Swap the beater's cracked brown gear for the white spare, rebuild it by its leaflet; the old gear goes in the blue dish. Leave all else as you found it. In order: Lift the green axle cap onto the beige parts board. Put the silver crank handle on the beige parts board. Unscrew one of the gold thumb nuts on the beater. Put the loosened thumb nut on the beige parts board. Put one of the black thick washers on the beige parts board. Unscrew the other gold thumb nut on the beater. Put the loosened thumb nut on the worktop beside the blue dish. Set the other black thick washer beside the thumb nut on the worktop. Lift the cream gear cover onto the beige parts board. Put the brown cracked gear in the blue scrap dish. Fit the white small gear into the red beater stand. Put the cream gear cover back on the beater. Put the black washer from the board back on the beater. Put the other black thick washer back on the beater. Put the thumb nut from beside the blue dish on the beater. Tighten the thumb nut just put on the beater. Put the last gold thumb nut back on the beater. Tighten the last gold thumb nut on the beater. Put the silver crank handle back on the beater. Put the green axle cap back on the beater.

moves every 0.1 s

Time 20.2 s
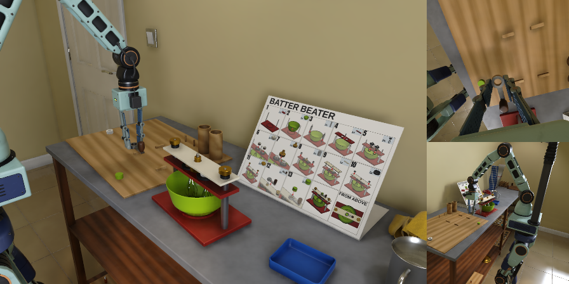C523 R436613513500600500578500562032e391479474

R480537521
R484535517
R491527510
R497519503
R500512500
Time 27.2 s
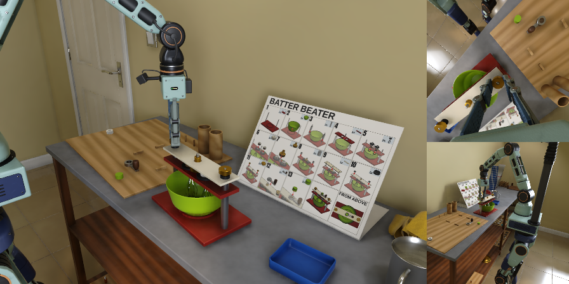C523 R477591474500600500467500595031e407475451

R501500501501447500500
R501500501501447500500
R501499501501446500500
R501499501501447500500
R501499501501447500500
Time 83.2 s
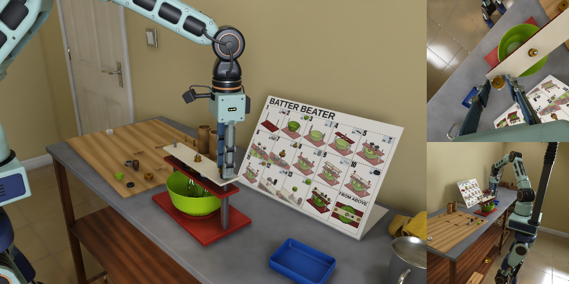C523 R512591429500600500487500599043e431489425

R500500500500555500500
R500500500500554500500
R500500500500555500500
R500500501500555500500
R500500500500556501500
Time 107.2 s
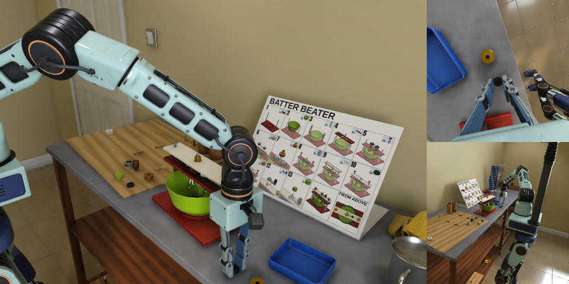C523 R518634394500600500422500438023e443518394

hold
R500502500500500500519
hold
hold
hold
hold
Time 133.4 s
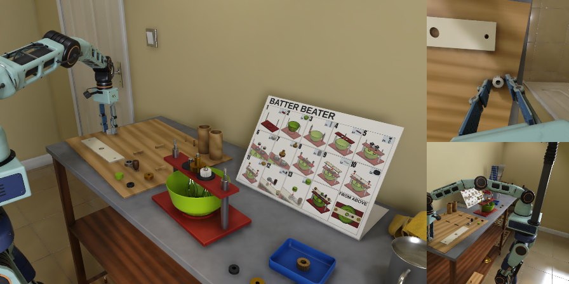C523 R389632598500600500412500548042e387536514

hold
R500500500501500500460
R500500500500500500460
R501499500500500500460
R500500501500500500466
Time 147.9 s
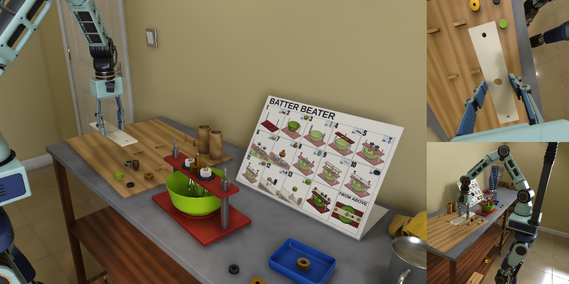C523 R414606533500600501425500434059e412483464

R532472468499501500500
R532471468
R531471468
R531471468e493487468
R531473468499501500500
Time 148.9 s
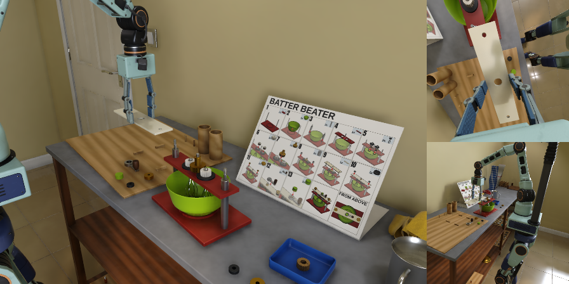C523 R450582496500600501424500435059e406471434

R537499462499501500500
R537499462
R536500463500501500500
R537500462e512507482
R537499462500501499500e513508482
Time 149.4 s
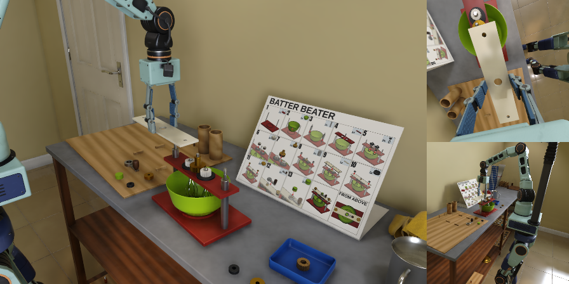C523 R471582476499600501423500436060e411473425

R537499462
R536499463
R537499463500501500500
R536500464
R532501467500501499500
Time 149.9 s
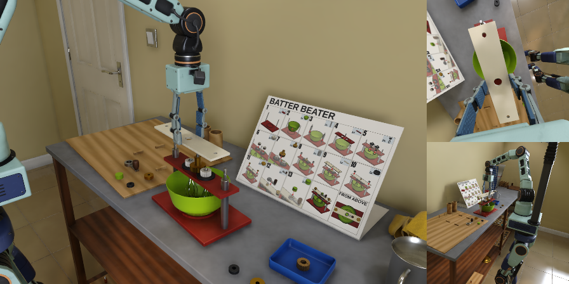C523 R491582456499600501422500437059e419479417

R521506477499501499500
R511509488
R504507497
hold
hold
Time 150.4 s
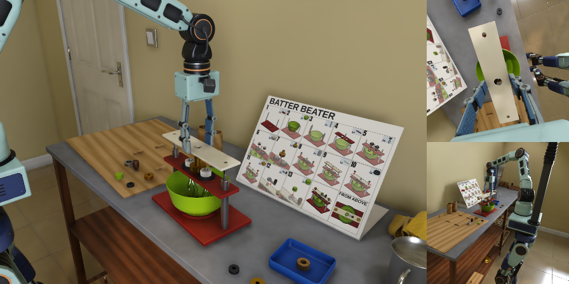C523 R495586451500600500422500438060e423482415

hold
R500503500
R499506500
R499507500
R500506500
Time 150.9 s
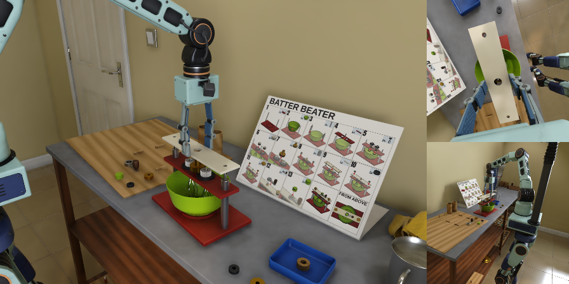C523 R495588452500600500422500438060e424483415

R500506500
R500505500
hold
R500500499
hold
hold
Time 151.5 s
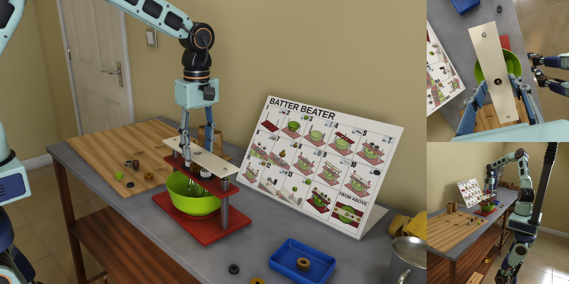C523 R495590451500600500422500438060e424484415

R500501500
R500502500
R500503500
R500503500
R500502500
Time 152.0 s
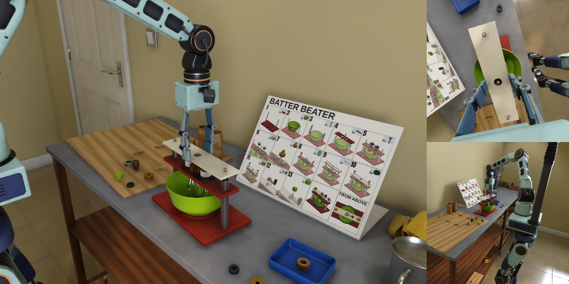C523 R495591451500600500422500438060e425484415

R500501501
R500500500
R500500499
R499500499
hold
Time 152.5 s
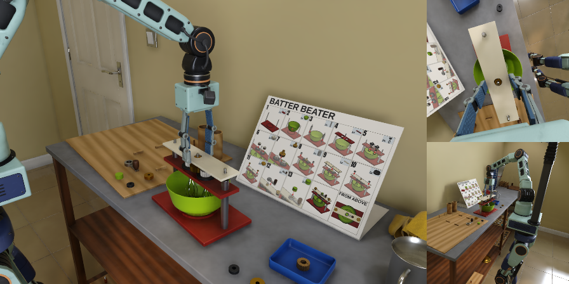C523 R495592451500600500422500438060e425484414

R499500500
R500501501
R500503501500500500500
R500506500
R500507500
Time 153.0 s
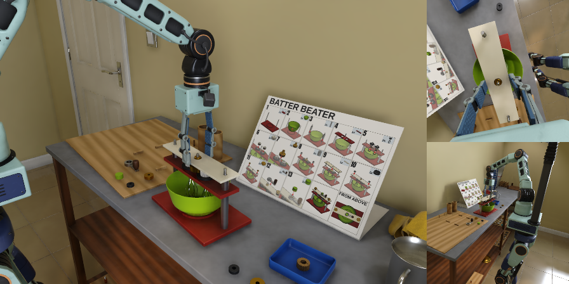C523 R495594451500600500421500438060e426485415

R500506500
R500503500
hold
hold
R500502500500500500518
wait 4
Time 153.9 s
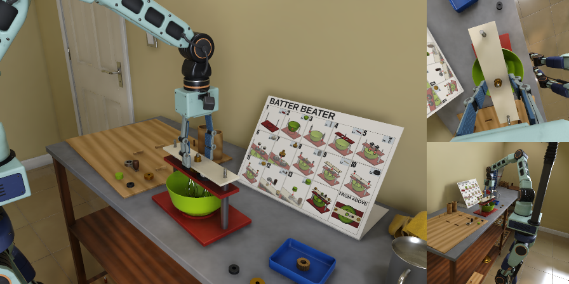C523 R495596451500600500421500438060e426485415

hold
hold
hold
R500493500
R500480500
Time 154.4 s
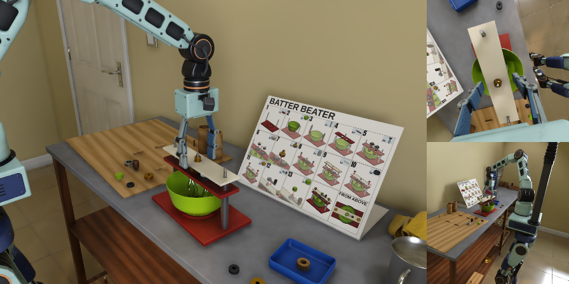C523 R495595451500600500422500438078e426485415

R497471502500505500500
R490469506500512500500
R484476510500524500464e481485508
R477488513500539501500
R474497514500549501500
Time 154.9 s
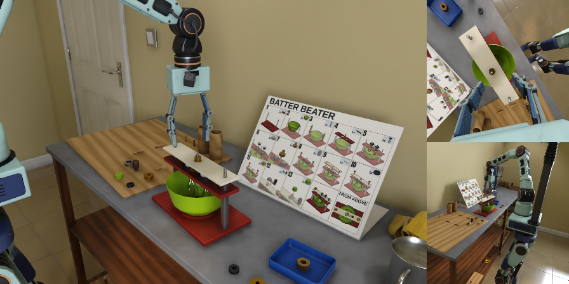C523 R488583455500600500405500470072e417477418

R474499516500552501500
R474499516500553500500
R473500515500552501500
R473501515500551501500
R474502515500552501500
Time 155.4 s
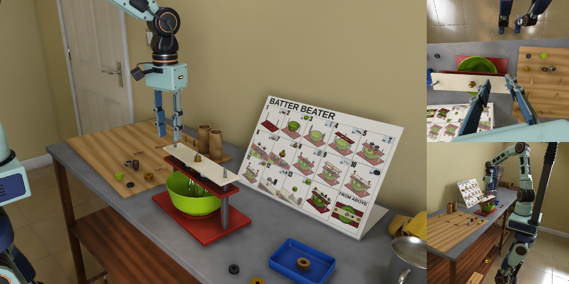C523 R474582463501600500422500562042e405470428

R474504515500551501500
R474508515499549501500
R474517515499547501500e493497508
R473528516500546500500
R472538516500547500500
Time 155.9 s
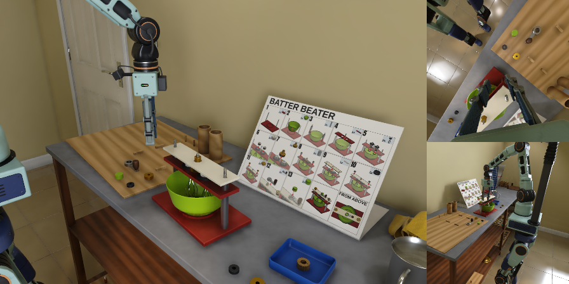C523 R461588471500600500493500600042e399468434

R473543516500547500500
R474545515500548500500
R474545515500549500500
R474544514500547500500
R475544514500546500500
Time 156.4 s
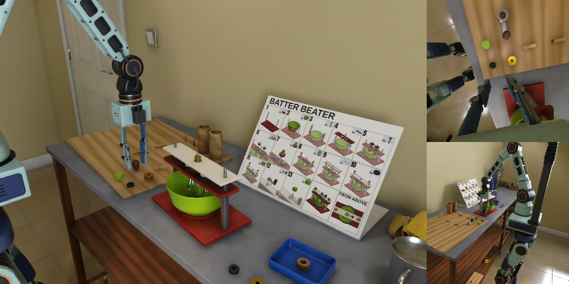C523 R446612479500600499574501568042e406473448

R480537511500537500500
R487527507501523499500
R494515503501511499500
hold
R500501500
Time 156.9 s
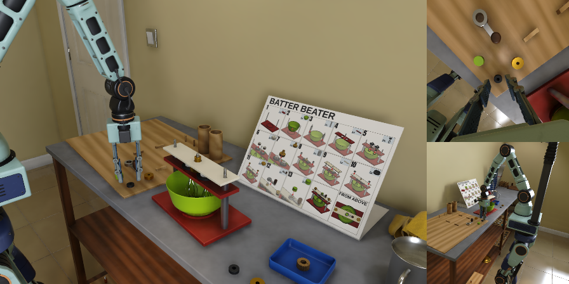C523 R439627483500600500597500526042e409478458

R500500500500500500500
hold
R500500500
R500503500
R500509500
R501512500
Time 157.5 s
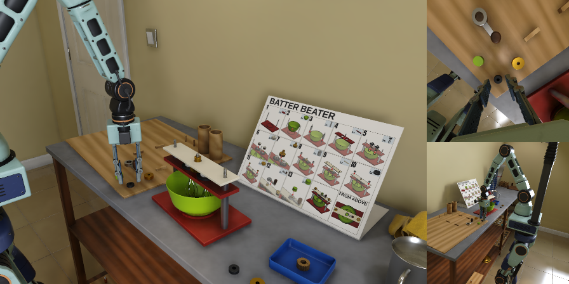C523 R439629483500600500597500526042e410479459

R501510500
R500506500
hold
R500501500
R500500500500500500460
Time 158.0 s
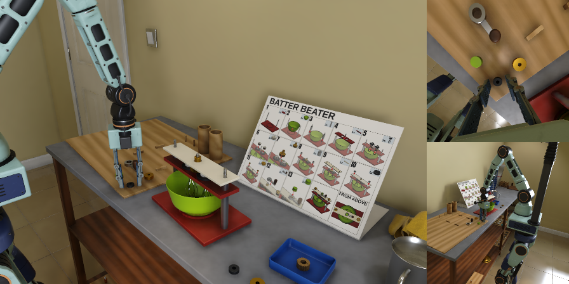C523 R439632483500600500597500526042e412481461

R500500500500500500460
R500500500500500500460
R500500500500500500465
hold
hold
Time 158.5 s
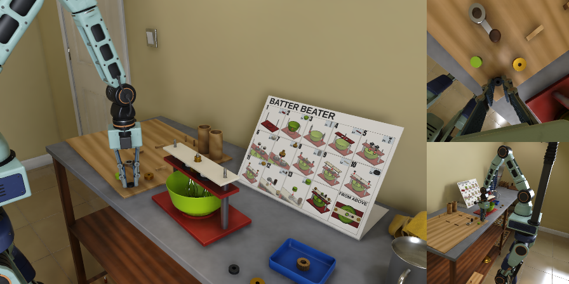C523 R439632483500600500597500526022e412481461

hold
hold
R500494500
R500488500
R500485500
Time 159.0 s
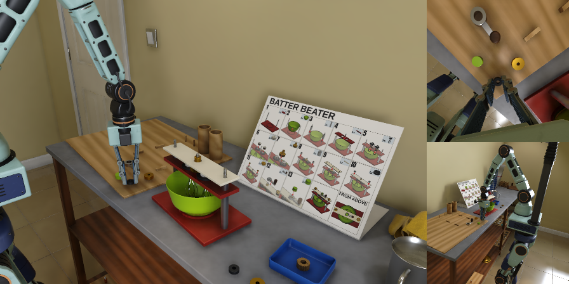C523 R439628483500600500597500526021e410480460

R499487500e494493490
R500492500e498496493
hold
hold
hold
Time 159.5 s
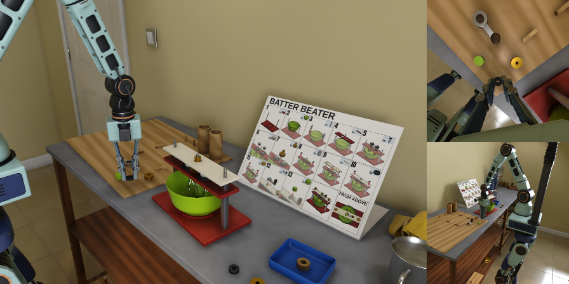C523 R439626483500600500597500526021e409478457

R503488500
R507475499
R513463496
R518455495
R520452495
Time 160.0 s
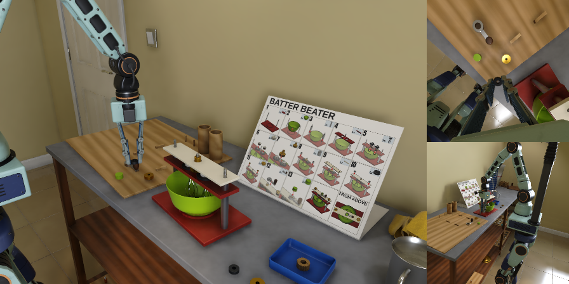C523 R445608482501600500597499526021e401471449

R521452495
R522453494
R524454493
R532459492
R539467490
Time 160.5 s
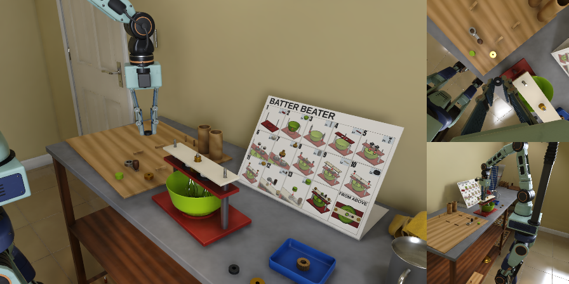C523 R459584478500600500597500526021e394467442

R544479488
R544487488
R535493491500500500500
R523497494
R511498496
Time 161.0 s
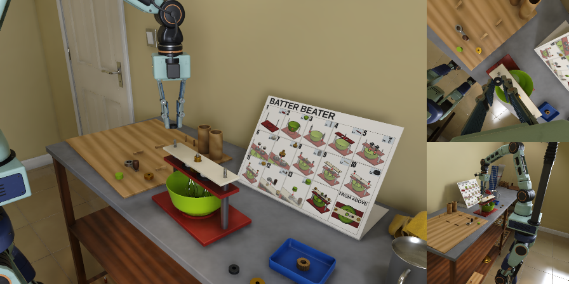C523 R477578473499600500597501526021e404471443

R503499499
hold
hold
R500511502
R499521504
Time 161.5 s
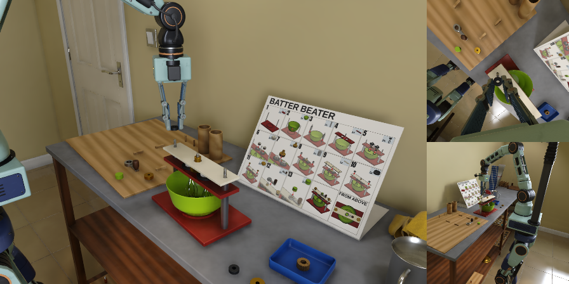C523 R477581474500600500597500526021e405472443

R499523504e509505501
R500518502
R500513499
R500510499
R500511500
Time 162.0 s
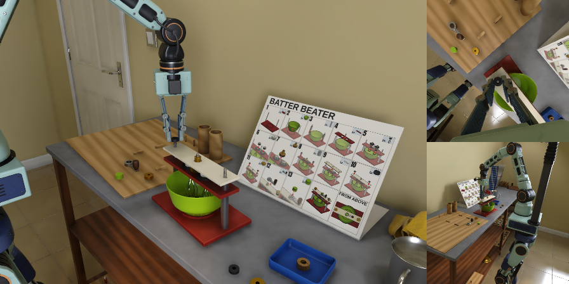C523 R477589474500600500597500526021e408474444

R500512500
R500512500
R500510500
R500506500
hold
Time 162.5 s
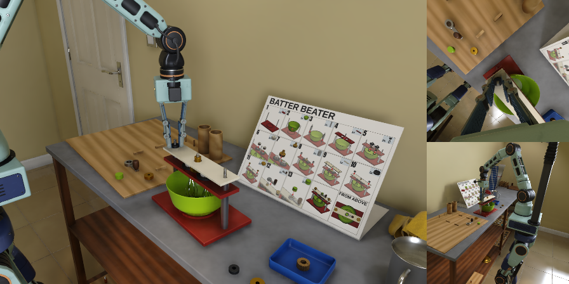C523 R477594474500600500597500526021e411475445

hold
R500503500500500500521
hold
hold
hold
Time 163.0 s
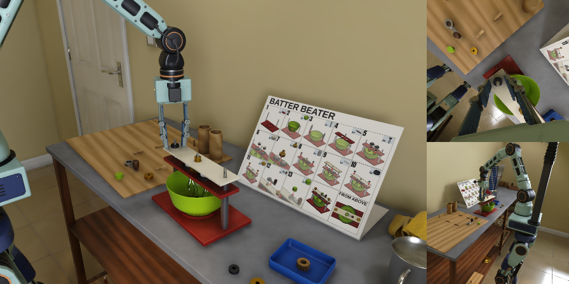C523 R477594474500600500597500526042e411475445

R500501500
hold
R500494500
R500481500
R504472493500492500500
R510472480500478500500
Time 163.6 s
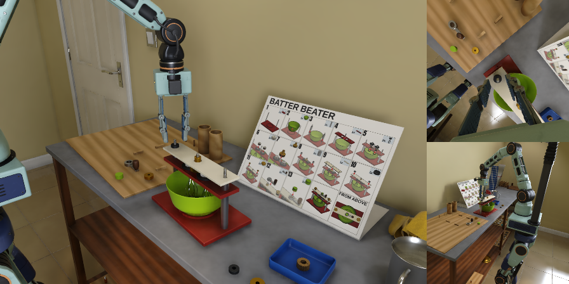C523 R478587473500600500595500530043e408473444

R516481469500464500500
R519492462500454500500
R519499461500449501500
R520501460500448501500
R521500460501447500500e513506475
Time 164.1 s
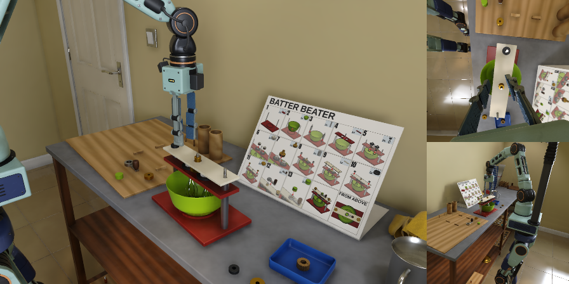C523 R488582454500600500541500591042e412474434

R520500459500446499500e512507473
R519500460500447499500
R520500460500446500500
R521500460500446500500
R520501460500447499500
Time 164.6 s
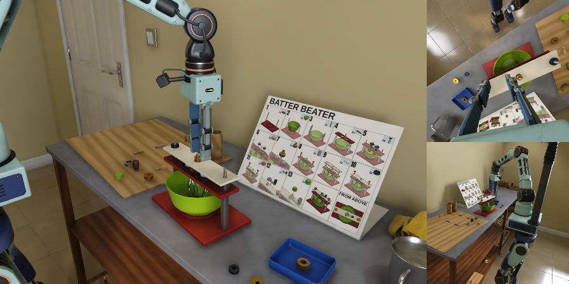C523 R499582432500600500445500583043e419479419

R519502460500447499500
R519505460500447499500
R519514462500451499500
R518527465500459499500
R516538470500466499500
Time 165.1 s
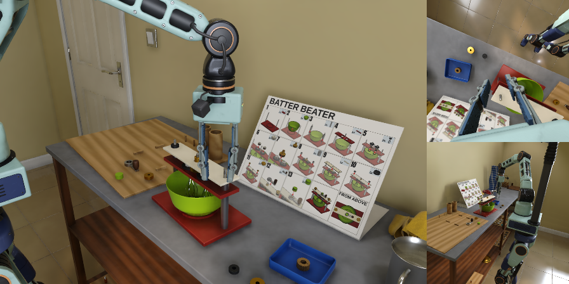C523 R509588411500600500400500508042e427489405

R513546474500469499500e518529475
R511549477499471499500e517531477
R511551478499471499500
R511550480500473499500
R509550482500476499500
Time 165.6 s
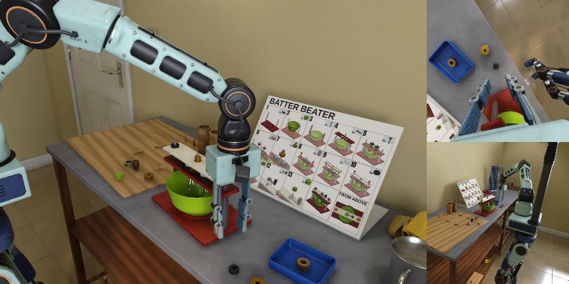C523 R516615399499600500411499454043e437507394

R506544486500482499500
R504531493500490499500
R502517497
R500507499499499499500
hold
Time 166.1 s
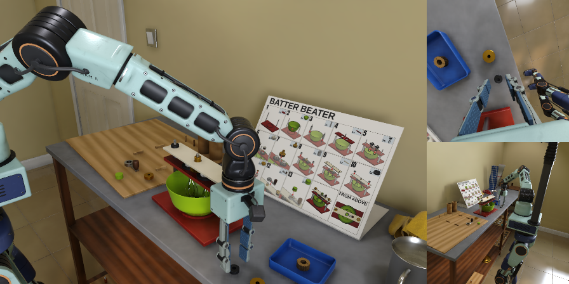C523 R518630394500600500421500438043e441517390

R500499501
hold
hold
R500506500
R500512500
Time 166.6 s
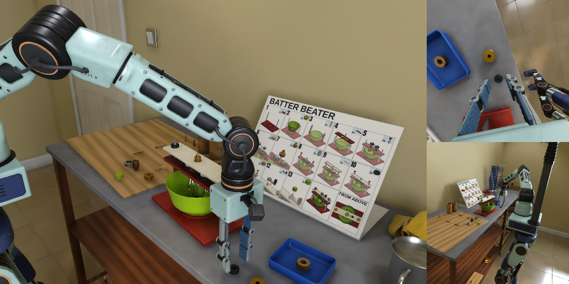C523 R518630394500600500421500438043e441517391

R500513500
R500508500
R500504500
hold
hold
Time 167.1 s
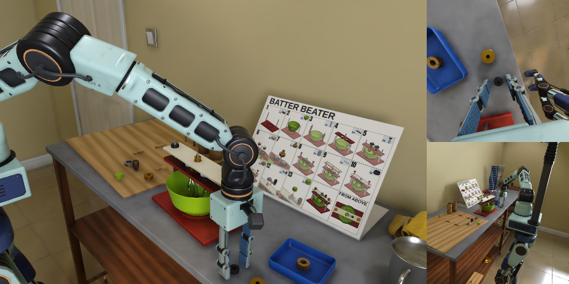C523 R518634394500600500421500438043e442519391

R500500500501500500460
R500500500501500500460
R500500500500500500460
R500500501500500500464
hold
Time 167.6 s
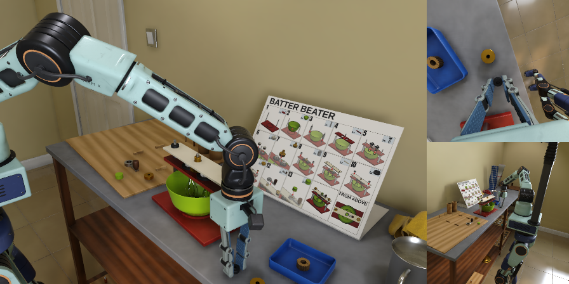C523 R518634395500600500421500438023e442519390

hold
hold
hold
R500494500
R500488500
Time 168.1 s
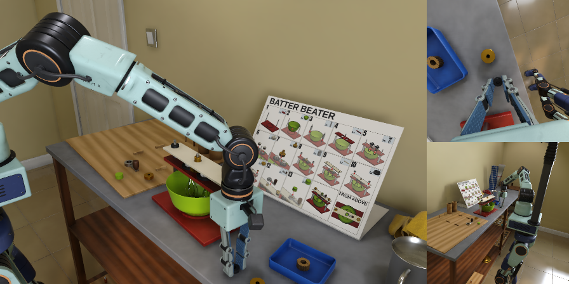C523 R518634395500600501421500438023e442519390

R500485500
R500486500
R500492500
R500497500
hold
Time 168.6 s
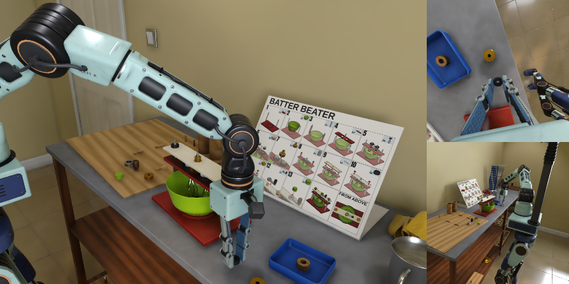C523 R518628395500600501421500438023e441516391

hold
hold
R500488502
R499474506499500500500
R498461511
R497454516
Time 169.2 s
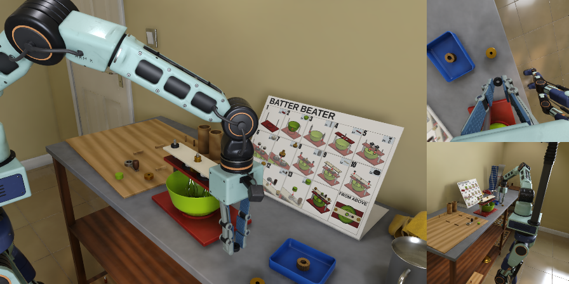C523 R517618397501600500421500438023e438509392

R498449518
R497449519
R497450518
R498451519e490482509
R497456525
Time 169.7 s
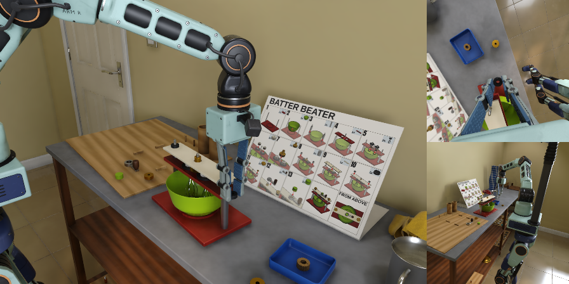C523 R516591407501600500421501439023e431496399

R496465530
R494476540500499501500
R494486544
R495493536
R497495523
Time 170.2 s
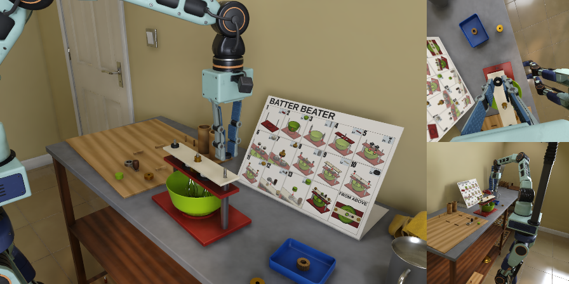C523 R513579427500600499422500438023e429490407

R498498510
hold
hold
hold
hold
